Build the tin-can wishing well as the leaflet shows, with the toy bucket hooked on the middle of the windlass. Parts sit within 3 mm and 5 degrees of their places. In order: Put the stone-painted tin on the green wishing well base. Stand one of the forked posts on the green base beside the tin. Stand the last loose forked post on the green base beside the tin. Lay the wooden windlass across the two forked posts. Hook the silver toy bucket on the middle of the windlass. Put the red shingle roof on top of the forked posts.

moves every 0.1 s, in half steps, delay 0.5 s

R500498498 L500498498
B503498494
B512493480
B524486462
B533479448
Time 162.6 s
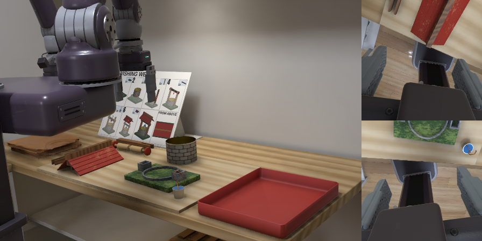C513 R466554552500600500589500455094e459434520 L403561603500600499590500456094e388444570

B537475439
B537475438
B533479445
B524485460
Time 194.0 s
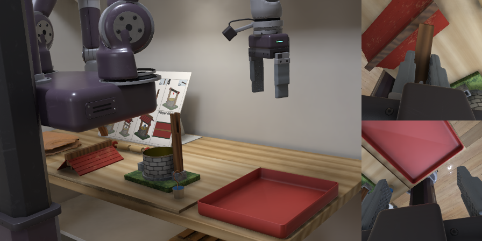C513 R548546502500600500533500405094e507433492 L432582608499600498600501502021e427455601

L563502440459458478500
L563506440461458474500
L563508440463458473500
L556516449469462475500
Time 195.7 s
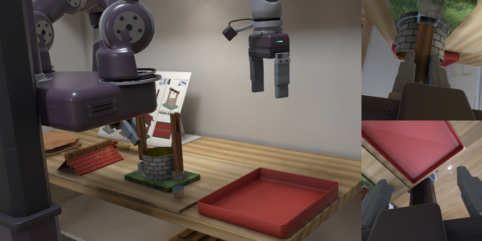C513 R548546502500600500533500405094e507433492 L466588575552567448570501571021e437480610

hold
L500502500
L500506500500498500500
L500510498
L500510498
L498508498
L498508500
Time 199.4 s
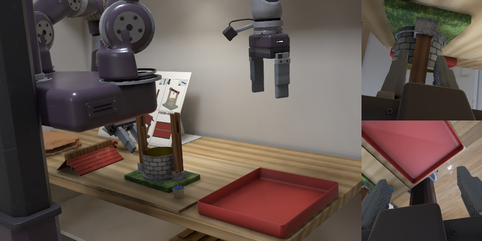C513 R548546502500600500533500405094e507433492 L463593577553567448570501572038e434485613

hold
L496502514501502506500
L492506529500504512506
L487510551501510520500
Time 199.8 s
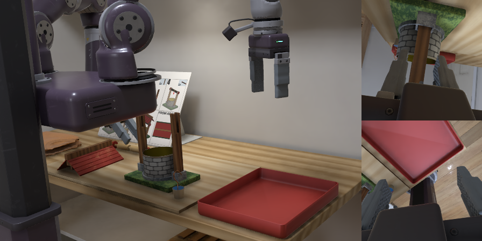C513 R548546502500600500533500405094e507433492 L460588580553567448570501572038e430480614

L482516568502512527500
L479522590511514536500
L477526604520512541500
L476526614530510543500
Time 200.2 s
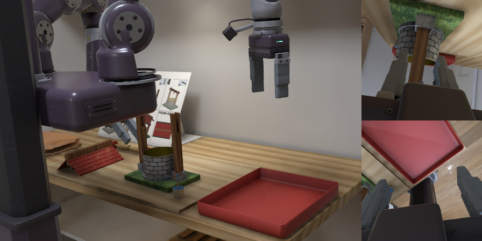C513 R548546502500600500533500405094e507433492 L460588582551568447570503571038e430480614

L475526618539504540500
L479524618548500533500
L482522615553494528500
L486518601550492519500
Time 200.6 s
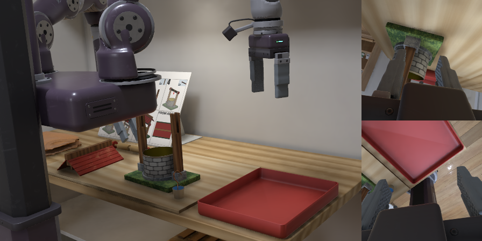C513 R548546502500600500533500405094e507433492 L456592598530579447574515565044e431479615

L488514583543492510500
L492508559532492504500
L495504538522494503500
L496502518
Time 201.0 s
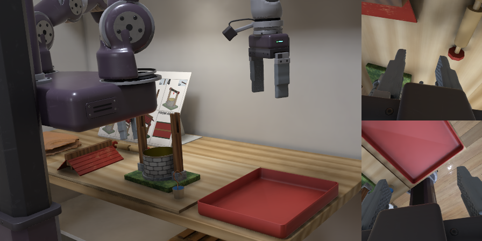C513 R548546502500600500533500405094e507433492 L451598622507595471571516568044e435479615

L497500504506500501500
hold
hold
hold
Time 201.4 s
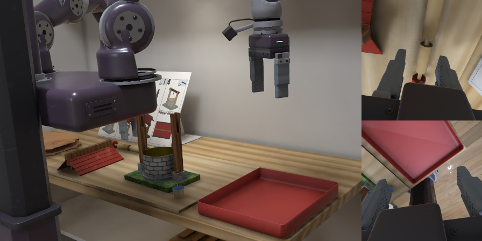C513 R548546502500600500533500405094e507433492 L449601637501600496566502575044e436479614

hold
L496510499498500500500
L496522499498500502500
L496532499
